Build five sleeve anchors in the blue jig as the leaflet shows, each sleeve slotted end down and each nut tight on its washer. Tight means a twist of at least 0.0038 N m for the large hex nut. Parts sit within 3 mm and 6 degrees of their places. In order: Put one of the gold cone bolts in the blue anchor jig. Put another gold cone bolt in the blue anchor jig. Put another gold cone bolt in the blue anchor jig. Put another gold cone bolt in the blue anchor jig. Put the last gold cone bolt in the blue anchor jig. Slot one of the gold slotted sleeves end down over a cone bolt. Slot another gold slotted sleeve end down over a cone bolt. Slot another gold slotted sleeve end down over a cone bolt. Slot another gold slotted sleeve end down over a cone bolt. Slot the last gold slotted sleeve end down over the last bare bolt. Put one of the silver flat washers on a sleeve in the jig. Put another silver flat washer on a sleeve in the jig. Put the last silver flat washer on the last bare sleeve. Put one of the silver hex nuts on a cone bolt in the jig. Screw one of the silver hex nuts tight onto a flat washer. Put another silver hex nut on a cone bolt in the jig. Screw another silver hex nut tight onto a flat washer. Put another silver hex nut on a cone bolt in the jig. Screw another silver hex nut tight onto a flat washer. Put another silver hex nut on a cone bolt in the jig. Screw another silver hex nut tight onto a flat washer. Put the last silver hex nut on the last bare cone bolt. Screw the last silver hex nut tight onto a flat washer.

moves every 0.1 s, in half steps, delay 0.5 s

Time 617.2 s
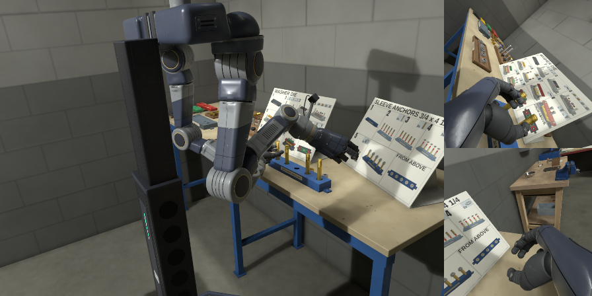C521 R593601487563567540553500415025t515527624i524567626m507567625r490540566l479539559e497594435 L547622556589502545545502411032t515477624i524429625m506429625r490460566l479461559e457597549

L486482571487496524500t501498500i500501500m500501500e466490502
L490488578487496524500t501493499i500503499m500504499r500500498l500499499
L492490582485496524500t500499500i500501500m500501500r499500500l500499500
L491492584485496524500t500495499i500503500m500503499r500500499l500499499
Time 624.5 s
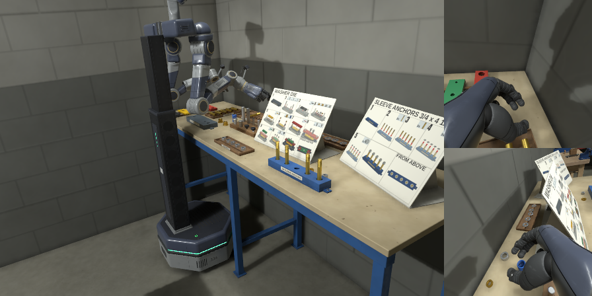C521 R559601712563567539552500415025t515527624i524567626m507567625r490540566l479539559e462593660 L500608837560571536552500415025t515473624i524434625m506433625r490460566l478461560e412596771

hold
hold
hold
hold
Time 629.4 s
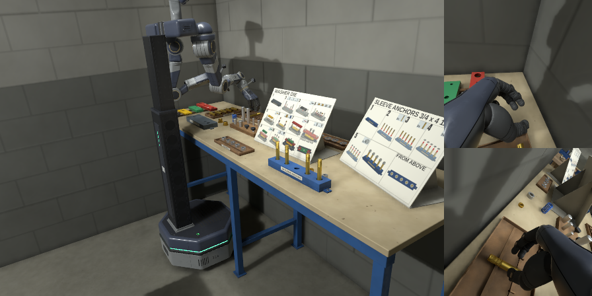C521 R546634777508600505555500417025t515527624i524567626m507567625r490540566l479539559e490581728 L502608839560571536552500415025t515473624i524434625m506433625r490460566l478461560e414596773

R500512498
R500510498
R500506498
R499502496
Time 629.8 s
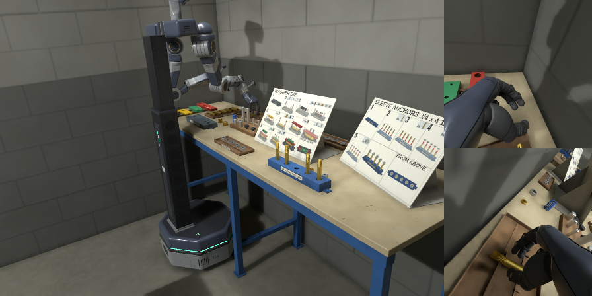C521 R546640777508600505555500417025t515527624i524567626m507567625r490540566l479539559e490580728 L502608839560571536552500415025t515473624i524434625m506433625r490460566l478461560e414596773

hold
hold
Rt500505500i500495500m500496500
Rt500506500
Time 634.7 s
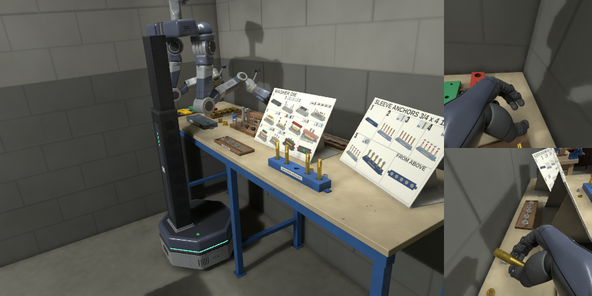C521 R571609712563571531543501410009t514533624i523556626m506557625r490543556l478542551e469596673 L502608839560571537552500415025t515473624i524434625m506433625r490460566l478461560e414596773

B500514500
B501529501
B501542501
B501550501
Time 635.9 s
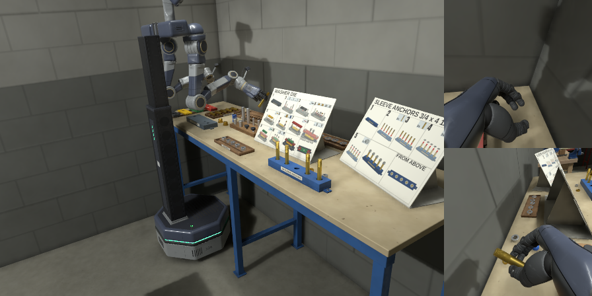C521 R557608739564570531543500410009t514533624i523556626m506557625r490543556l478542551e455596699 L488608866560571537552499415025t515473624i524434625m506433625r490460566l478461560e401596799

hold
hold
hold
hold
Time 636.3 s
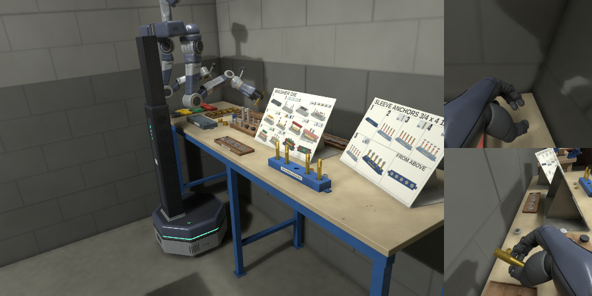C521 R554608745564571531543500410009t514533624i523556626m506557625r490543556l478542551e451596706 L484608873561571537552499415025t515473624i524434625m506433625r490460566l478461560e397596806

hold
hold
L501500494500504502500
L504502491501508506500
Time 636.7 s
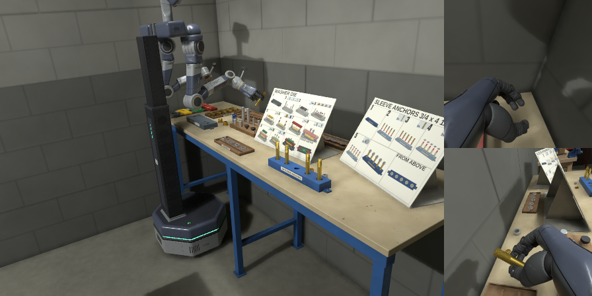C521 R554608744564571531543501410009t514533624i523556626m506557625r490543556l478542551e451596706 L484608872560571537552500415025t515473624i524434625m506433625r490460566l478461560e397596806

L509502486503514512500
L514504480504520516500
L520504473504524518500
L521506468505528521500
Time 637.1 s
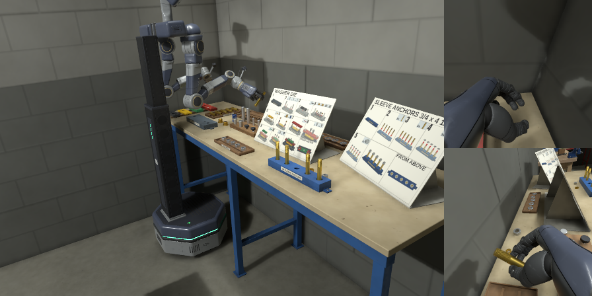C521 R554608744564571531543501410009t514533624i523556626m506557625r490543556l478542551e451596706 L484608872560571537552500415025t515473624i524434625m506433625r490460566l478461560e397596806

L521506466507528523500
L521506466507528521500
L523506466505530521500
L523506468505530523500
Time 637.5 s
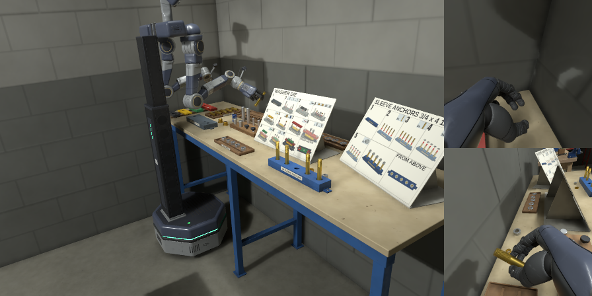C521 R554608744564571531543501410009t514533624i523556626m506557625r490543556l478542551e451596706 L486609869558575532543505410025t515473624i524434625m506433625r490460566l478461560e397596806

L523506468505530523500
L523506466505530521500
L523506466505528521500
L523506468505528521500
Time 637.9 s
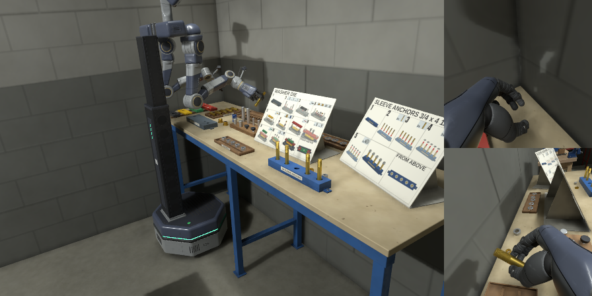C521 R554608744564571531543501410009t514533624i523556626m506557625r490543556l478542551e451596706 L491611861551583524521515403025t515473624i524434625m506433625r490460566l478461560e397596807

L523506468505530521500
L523508468505530523500
L525508467505528523500
L525508465505528521500
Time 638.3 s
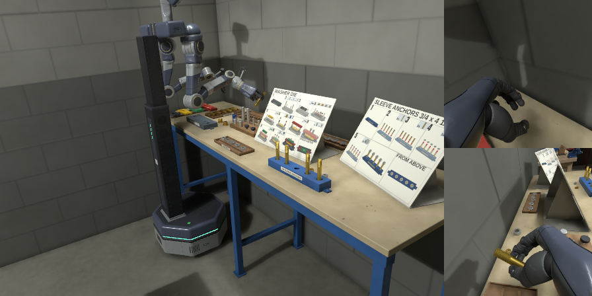C521 R554608744564571531543501410009t514533624i523556626m506557625r490543556l478542551e451596706 L497613854540590517495521402025t515473624i524434625m506433625r490460566l478461560e400597807

L523506466505530521500
L523506466505530521500
L521510468505528521500
L521514468505528521500
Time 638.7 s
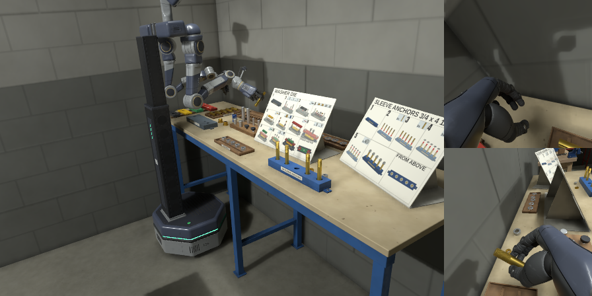C521 R554608744564571531543501410009t514533624i523556626m506557625r490543556l478542551e451596706 L502615846527595514470522407025t515473624i524434625m506433625r490460566l478461560e405597807

L520520471505528521500
L518528473505528521500
L516534474505528521500
L513538476505526519500t500501500i500499500
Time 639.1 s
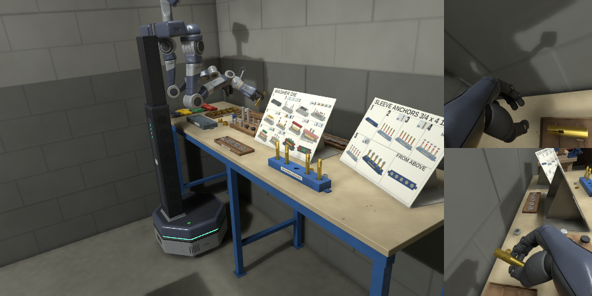C521 R554608744564571531543501410009t514533624i523556626m506557625r490543556l478542551e451596706 L508617838511598514443518420025t515473624i524434625m506433625r490460566l478461560e412597807

L512536481504522516500
L511532485503520514500
L507522488502514510500
L502514491501508506500
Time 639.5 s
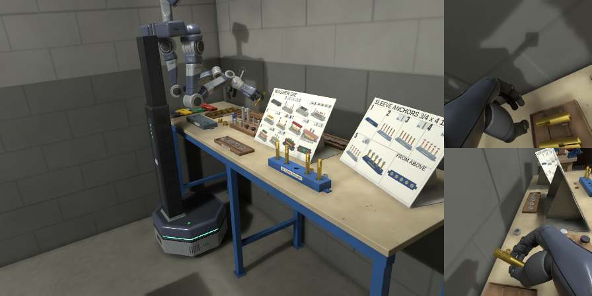C521 R554608744564571531543501410009t514533624i523556626m506557625r490543556l478542551e451596706 L511622832499599517427511432025t515473624i524434625m506433625r490460566l478461560e417597807

L499506496501504504500
hold
hold
L498500500
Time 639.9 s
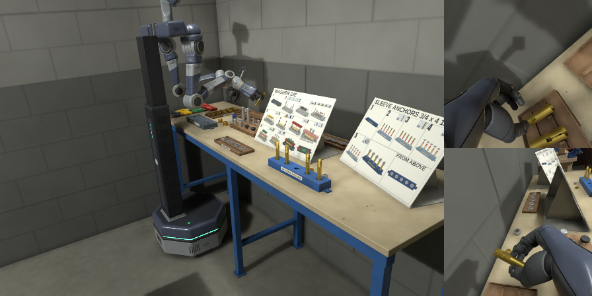C521 R554608744564571531543501410009t514533624i523556626m506557625r490543556l478542551e451596706 L514630828489597521415502447026t515474624i524433625m506433625r490460566l478461560e420596807

L500504500
L500510498
L500514498
L498520500501502498500
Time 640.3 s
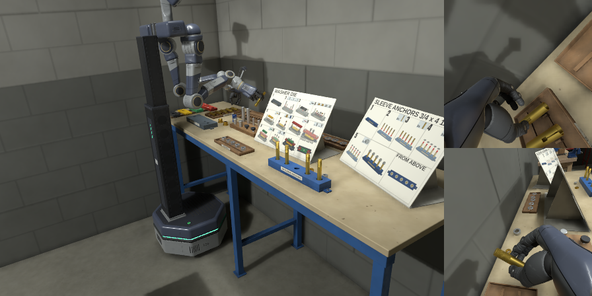C521 R554608744564571531543501410009t514533624i523556626m506557625r490543556l478542551e451596706 L515632827486597522413499450026t515474624i524433625m506433625r490460566l478461560e421596806

L498522500
L498522499
L498520499
L498516500
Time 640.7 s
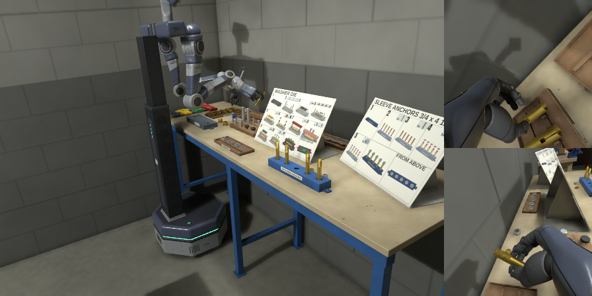C521 R554608744564571531543501410009t514533624i523556626m506557625r490543556l478542551e451596706 L515634827486597522413499450026t515474624i524433625m506433625r490460566l478461560e421596806

L498514500
L498512500
L496510501
L496506501
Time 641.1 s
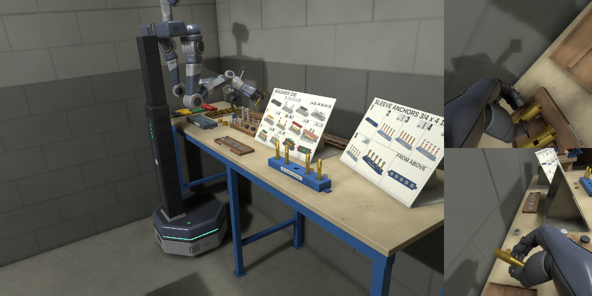C521 R554608744564571531543501410009t514533624i523556626m506557625r490543556l478542551e451596706 L515639827488597523413500451026t515474624i524433625m506433625r490460566l478461560e420596807

L498502500
hold
Rt503514496i499491497m499492496 Li500499501
Lt500496500i500502501m500503500
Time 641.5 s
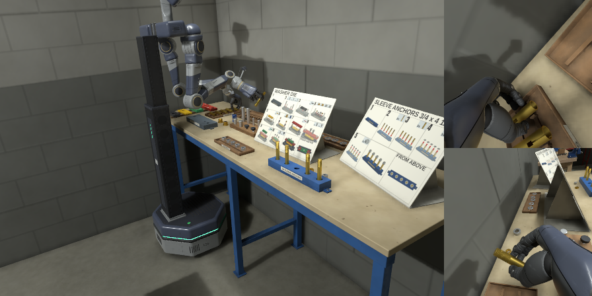C521 R554608744564571531543501410009t514533624i523556626m506557625r490543556l478542551e451596706 L515642827488597523413500451026t515474624i524433625m506433625r490460566l478461560e420596807

Lt500495500i500503500m500504500
Lt500495500i500505500m500504500
Lt500496500i500506500m500504500
Lt500501500m500504500
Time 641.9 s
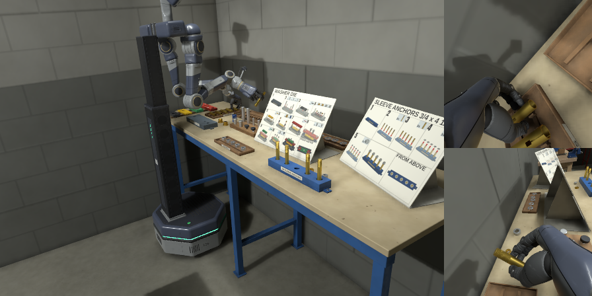C521 R554608744564571531543501410009t514533624i523556626m506557625r490543556l478542551e451596706 L515642827488597523413501451026t515474624i523434625m506433625r490460566l478461560e419597807

Li500501500m500504501
Lt500495499i500503499m500501500
L498500499t501488497i499505498m500501498r500500498l501500498
Lt502483495i499507497m500504497r500500497
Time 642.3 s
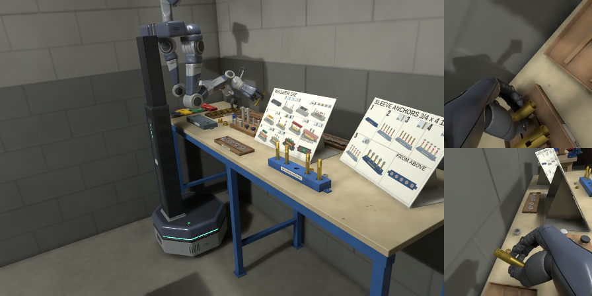C521 R554608744564571531543501410008t515532625i524556626m506557625r490543556l478542551e451596706 L515642827488597523413500451018t515470625i523437625m506437625r490460566l478461560e420597807

Lm500506497l501500497
Rt502514496m500494497 Lt501491498i499505499m500504499r500500497
Lm500504498r500500497l500500498
Lr500500497l500500498
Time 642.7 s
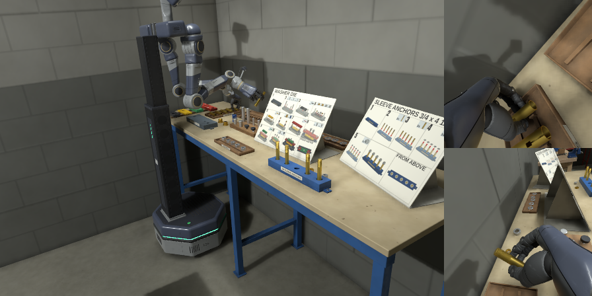C521 R554608744564571531543501410008t515532625i524555626m506557625r490543556l478542551e451596706 L515642827488597523413500451015t515469624i524440626m506438625r490460566l479461559e420597807

Lr500500497l500500498
hold
Lr500499497l500499498
hold
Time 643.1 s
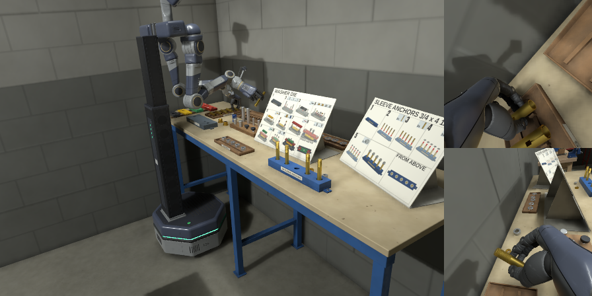C521 R554608744564571531543501410008t515532625i524555626m506557625r490543556l478542551e451596706 L515643827488597523413501451014t515468624i523440625m506438625r490460562l479461556e419597807

L498496500
L498492500r500499498l500499498
L498490499
L498488499
L498486500i500505498r499498499
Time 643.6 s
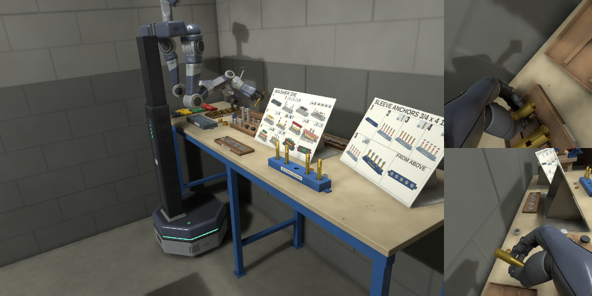C521 R554608744564571531543501410008t515532625i524555626m506557625r490543556l478542551e451596706 L515643827488597523413501451014t515468624i523440626m507438624r490460558l479460553e420597807

L498482500
L498480500
L498480500
L498482500
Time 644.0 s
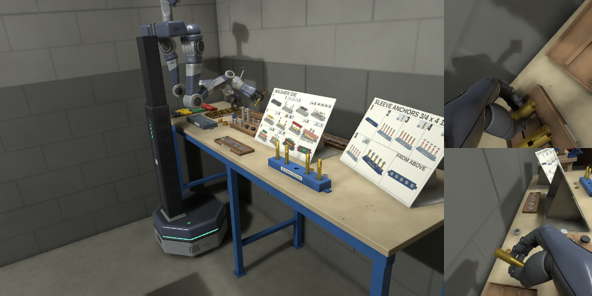C521 R554608744564571531543501410008t515532625i524555626m506557625r490543556l478542551e451596706 L515641827488597523413501451014t515468624i523440626m507438624r490459556l478459551e420597807

L498486500
L498492499
Lt502490497i499504499m499504499
hold
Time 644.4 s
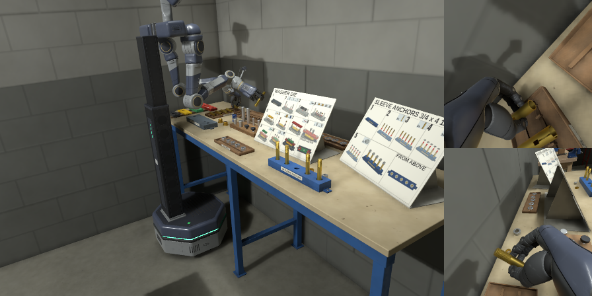C521 R554608744564571531543501410008t515532625i524555626m506557625r490543556l478542551e451596706 L515637827488597523413501451014t515468624i524440625m507438624r490457556l478459551e420596807

L498498500
hold
hold
hold
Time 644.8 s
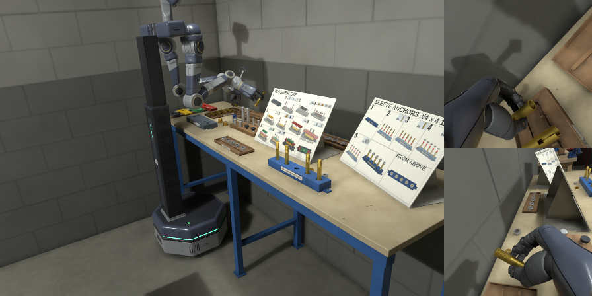C521 R554608744564571531543501410008t515532625i524555626m506557625r490543556l478542551e451596706 L515635827488597523413501451014t515468624i524440625m507438624r490457556l478459551e420596807

hold
hold
Ri498491497m500495498
hold
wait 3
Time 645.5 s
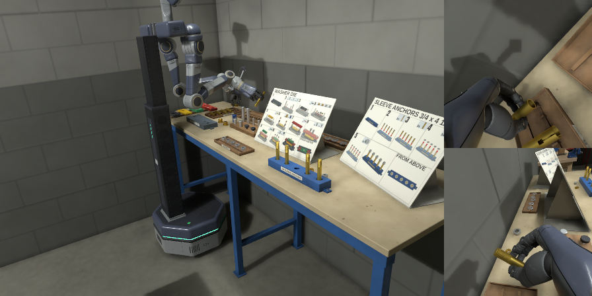C521 R554608744564571531543501410008t515532625i524555626m506557625r490543556l478542551e451596706 L515635827488597523413501451014t515468624i524440626m506438625r490457556l478459551e421596807

hold
hold
hold
Lt500491497
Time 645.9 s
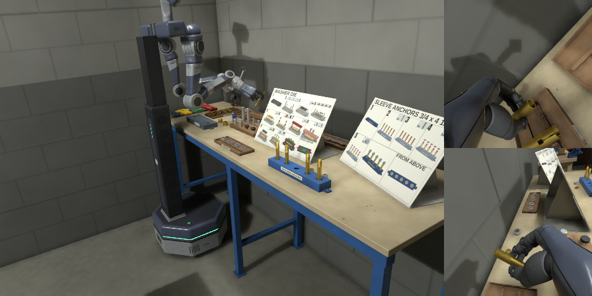C521 R554608744564571531543501410008t515532625i524555626m506557625r490543556l478542551e451596706 L515635827488597523413501451014t515468624i524440626m506438625r490457556l478459551e421596807

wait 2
L495492503500498498500
L493484506499494494500
L488472511498488490500
L485464516497482486500
L482456521496478484500
L481454523496476482500
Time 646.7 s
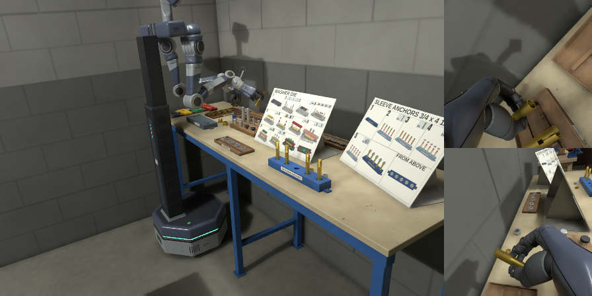C521 R554608744564571531543501410008t515532625i524555626m506557625r490543556l478542551e451596706 L515635827488597523413501451014t515468624i524440626m506438625r490457556l478459551e421596807

L481458523495474481500
L481466523493474479500
R496496501 L479476523495474479500
R497496503 L479482523495474481500
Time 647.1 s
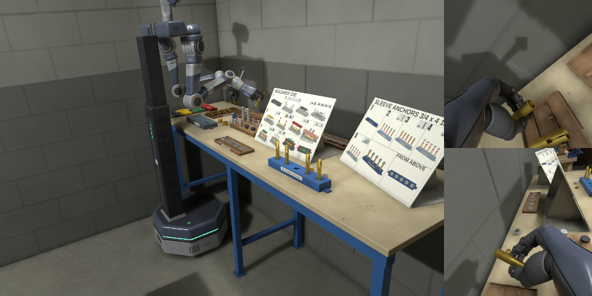C521 R554608744564571531543501410008t515532625i524555626m506557625r490543556l478542551e451596706 L513628830494598520419507441014t515468624i524440626m506438625r490457556l478459551e418597807

R495494505 L479484523495472481500
R494492508 L479484523495472479500
R493490512 L479486523495474479500
R491490514 L479486523495474479500
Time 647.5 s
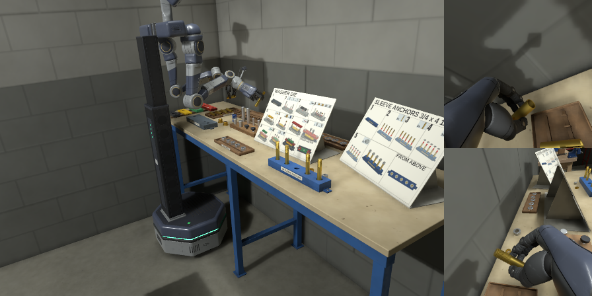C521 R554608744564571531543501410008t515532625i524555626m506557625r490543556l478542551e451596706 L509620836507599515436516425014t515468624i524440626m506438625r490457556l478459551e413597807

R491488514 L478486521495472481500
R491488512 L478486521495472481500
R491488512t504515496i497491496 L480486521495474479500
R493488512 L480486521495474479500t501492498i499506498m500505498
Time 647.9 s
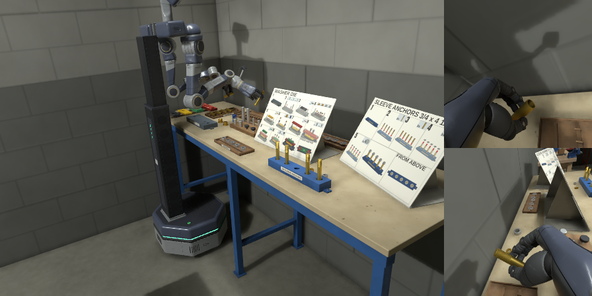C521 R553607746564571531543501410008t515532625i524555626m506557625r490543556l478542551e452596706 L506617840518597513454521414014t515468624i524440626m506438625r490457556l478459551e409597807

R493490512 L478486521495472481500
R491490512 L478488521495472481500
R491488514 L480486521495474479500
R491488514 L481486523495474479500
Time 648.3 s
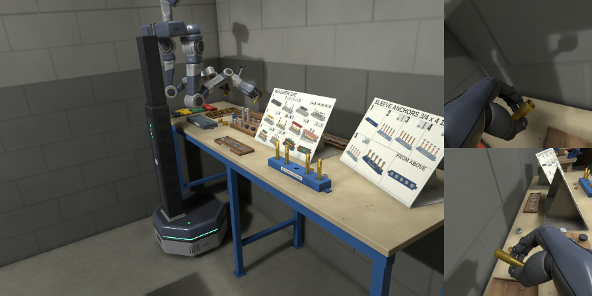C521 R552605749564571531543501410008t515532625i524555626m506557625r490543556l478542551e453597708 L502614846531594515476522405014t515468624i524440626m506438625r490457556l478459551e405597807

R493490512498500500500 L481486523495472479500
R493490512 L480486521495472481500
R493490512t502514495 L480486521495474481500
R494492510 L480486521495474479500
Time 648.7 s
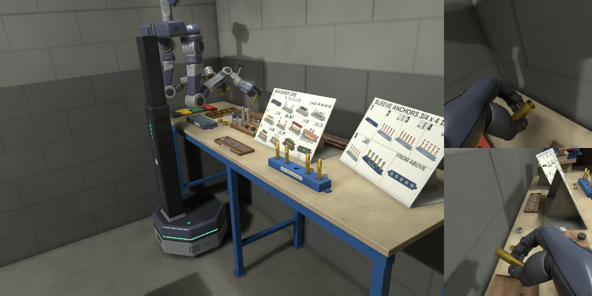C521 R550603752564571531543501410008t515533625i523555625m506557625r490543556l478542551e454597709 L499611851542589519500520402014t515468624i524440625m506438625r490457556l478459551e403597807

R493494506 L480486519495474479500
L480488519495474481500
R496496501t500510497i500497499m500496498 L481490517496476482500
Rm500498499 L487490513496480484500
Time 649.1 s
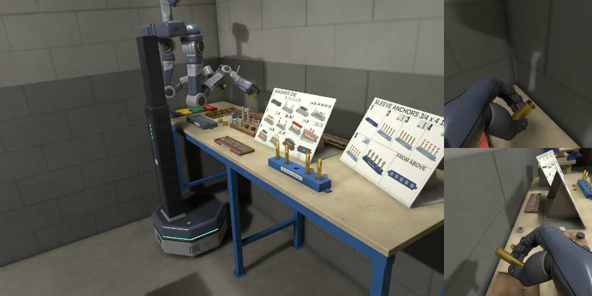C521 R549601755564571531543500410008t515533625i523555625m506557625r490543556l478542551e456597712 L495607857552581526526513404014t515468624i524440625m506438625r490457556l478459551e402597807

Rt499495503i501501502m500501503r500497510l501497509 L490492511497486488500
Rt499498502i501499501m500500502 L493494506499492494500
Rt500500502m500498502 L496498501500496498500
Rt500504500i500499500m500498500 L498498500
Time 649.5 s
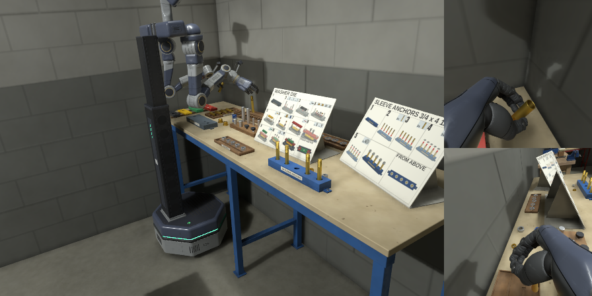C521 R548600756564571530543500410000t516541622i522550624m506552623r490543556l478542551e456597713 L491604862558574534546504411014t515468624i524440625m506438625r490457556l478459551e401597807

Rt500502500m500500499
Rt501506498i499497499m500497499r500500499l500500499
Rt501511496i498494498m499494498r500500497l500500497
Rt502514495i498493497m499493497l501500497
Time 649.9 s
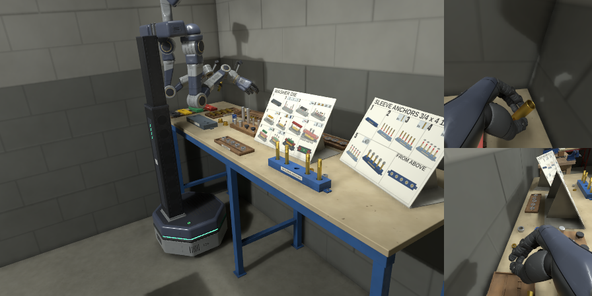C521 R548600757564571530543500410000t515539624i524551625m506552625r490540565l479539559e456597713 L490603863560571537552500415014t515468624i524440625m506438625r490457556l478459551e402597807

Ri498493497r500500497
R498500500r500500497l501501497 L499498496
Rl500500498
Rr500500497l500500498
Rr500501497l500500498
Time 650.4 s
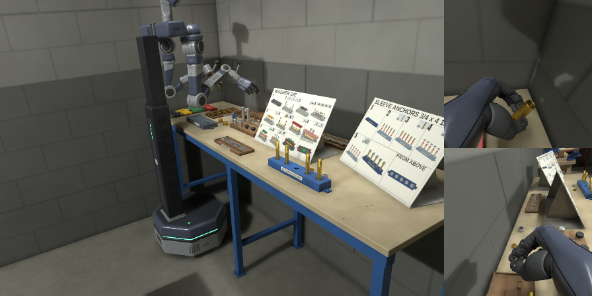C521 R548600757563571531543500410000t515542624i524550625m506550625r490540564l479539559e456597713 L490603864560571537553500415014t515468624i524440625m506438625r490457556l478459551e402597807

Rl500501498
Rr500501498l500501498 B498499500
Rr500501498l500501498 B494494500
B487487500
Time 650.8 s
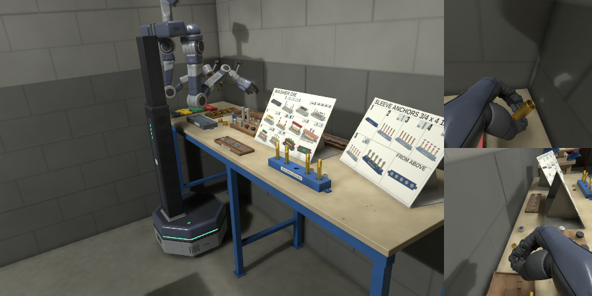C521 R548600757564571530543500410000t515543624i523550625m506549625r490540560l479539555e456597713 L490603863560571537553500415014t515468624i524440625m506438625r490457556l478459551e402597807

Rr499501499l500501499 B480481500
Rr499501499 B474475500
Rr499502499 B468469500
B463464500
Rr500501500 L500500498 B459461501
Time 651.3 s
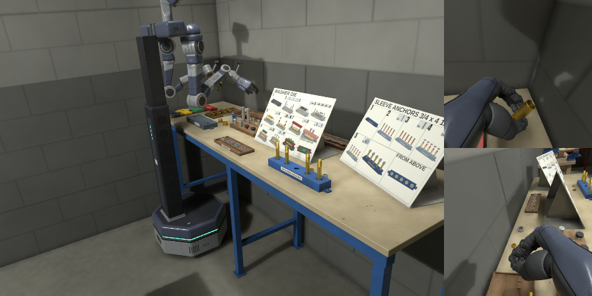C521 R548600755563571530543500410000t515543624i523550625m506549625r490541557l479541552e455597709 L489604862560571537553500415014t515468624i524440625m506438625r490457556l478459551e401597803

B456458501
B454456500
B452454500
B451453500
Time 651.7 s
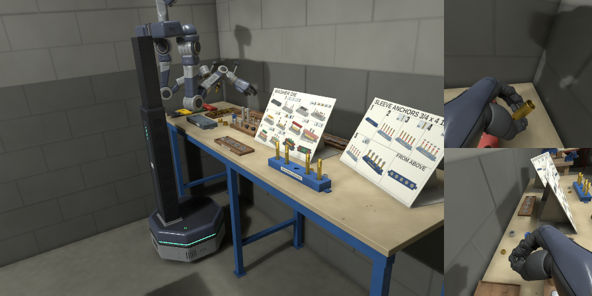C521 R543600741564571530543500410000t515543624i523550625m506549625r490542556l478542551e451597696 L485603847560571537552500415014t515468624i524440625m506438625r490457556l478459551e397597791

B452454500
B454456500
B457458500
B460462500
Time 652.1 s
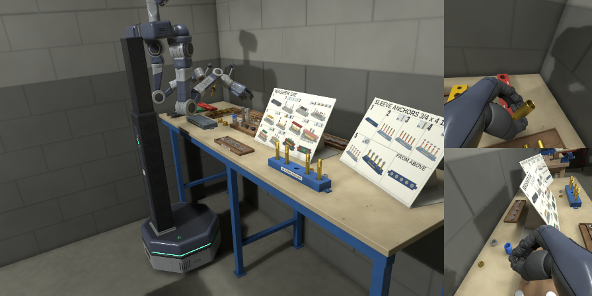C521 R535600715563571530543500410000t515543624i523550625m506549625r490543556l478542551e443597671 L476603822560571537553500415014t515468624i524440625m506438625r490457556l478459551e389597765

B464466500
L499500502498500499500 B469471500
B475476500
B481482500
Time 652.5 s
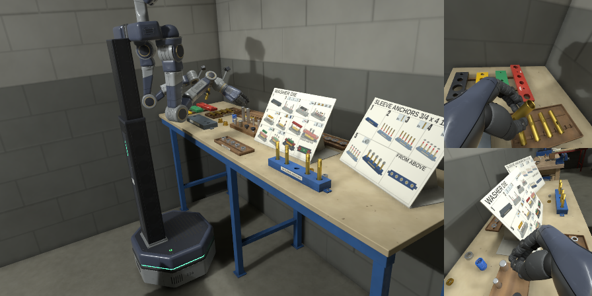C521 R526600686563571531543500410000t515543624i523550625m506549625r490543556l478542551e434597643 L467603793560571537553500415014t515468624i524440625m506438625r490457556l478459551e380597737

B488488500
B495494500
L499502506 B499497500
B500494500
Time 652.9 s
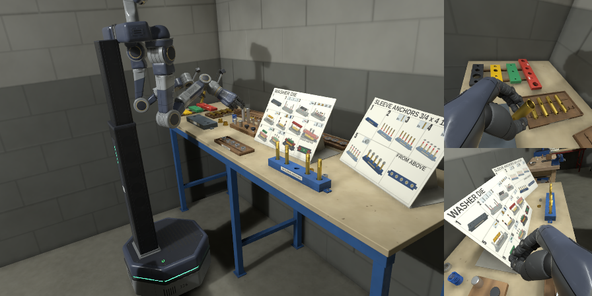C521 R519600665563571531543500410000t515543624i523550625m506549625r490543556l478542551e428597622 L461603771560571537553500415014t515468624i524440625m506438625r490457556l478459551e373597715

B500488500
B499481500
B499475500
B499470500
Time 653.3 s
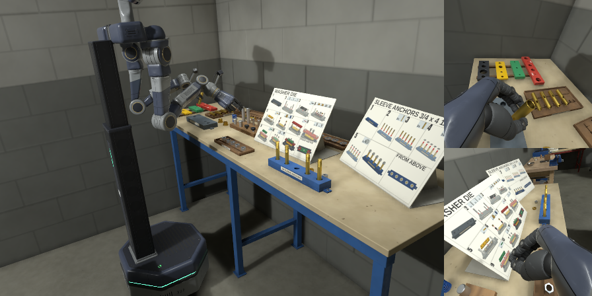C521 R517600657564571531543500410000t515543624i523550625m506549625r490543556l478542551e425597614 L458603763560571537553499415014t515468624i524440625m506438625r490457556l478459551e371597708

B499465500
Li499504499m500505497 B499461501
B499456501
B498452500
